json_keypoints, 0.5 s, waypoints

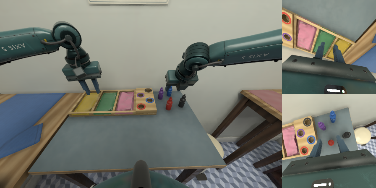R 502 -157 137, 51 1 -86, 1 -100 0, 48. L 450 209 160, 10 0 -99, -22 97 -2, 29. Base. Head 0 37. Camera 116 0 396, 80 0 -60, 0 -100 0
{"right": {"points": [440.4, -157.8, 240.1, 501.6, -123.2, 137.1, 502.2, -191.0, 137.0]}, "left": {"points": [437.3, 208.8, 279.1, 444.2, 233.0, 159.2, 455.1, 185.2, 160.3]}, "base": [0.0, 0.0, 0.000], "head": [0.000, 0.649]}

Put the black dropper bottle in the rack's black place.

{"right": {"points": [445.6, -211.6, 222.8, 511.7, -175.3, 122.8, 511.9, -247.1, 122.6]}, "left": {"points": [381.7, 240.8, 282.6, 387.0, 264.5, 162.6, 400.6, 217.4, 163.9]}}
